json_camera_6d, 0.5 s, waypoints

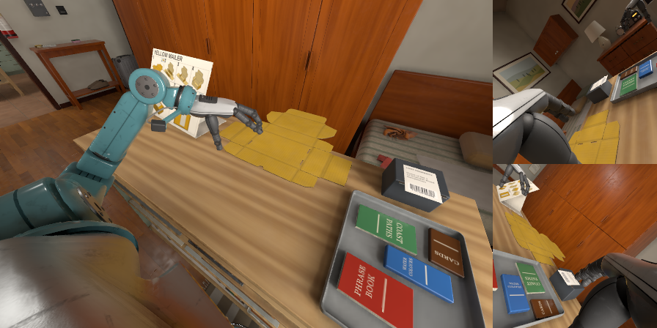R 451 209 162, -4 36 93, -7 -93 36, 96, tips 15 -12 123, 21 106 124, 4 106 125. L -21 -69 453, 43 63 65, -90 36 24, 96, tips 15 12 123, 21 -106 124, 4 -106 125. Base. Head 41 44. Camera 1256, 0 -72 -69
{"right": {"position": [0.451, 0.209, 0.162], "rotation": [-0.997, 0.055, -0.060, -0.073, -0.930, 0.361], "gripper": 0.096, "thumb": [0.015, -0.012, 0.123], "index": [0.021, 0.106, 0.124], "middle": [0.004, 0.106, 0.125]}, "left": {"position": [-0.021, -0.069, 0.453], "rotation": [0.082, 0.688, -0.721, -0.901, 0.361, 0.242], "gripper": 0.096, "thumb": [0.015, 0.012, 0.123], "index": [0.021, -0.106, 0.124], "middle": [0.004, -0.106, 0.125]}, "base": [0.000, 0.000, 0.000], "head": [0.709, 0.762]}

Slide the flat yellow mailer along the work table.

{"right": {"position": [0.451, 0.209, 0.161], "rotation": [-0.997, 0.056, -0.059, -0.073, -0.929, 0.362], "gripper": 0.096, "thumb": [0.015, -0.012, 0.123], "index": [0.021, 0.106, 0.124], "middle": [0.004, 0.106, 0.125]}, "left": {"position": [-0.022, -0.068, 0.454], "rotation": [0.082, 0.687, -0.722, -0.901, 0.361, 0.242], "gripper": 0.096, "thumb": [0.015, 0.012, 0.123], "index": [0.021, -0.106, 0.124], "middle": [0.004, -0.106, 0.125]}, "base": [-0.009, 0.098, 0.111], "head": [0.709, 0.762]}
